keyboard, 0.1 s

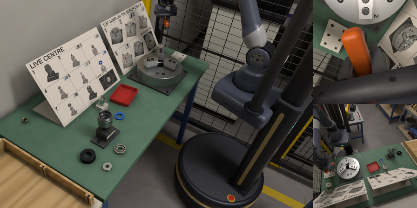R 108 626 1312, 0 100 1, -95 0 -30, 20. Base. Camera 863, 7 67 74, 99 -11 0

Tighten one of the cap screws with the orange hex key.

> f3 s12 q4 x19
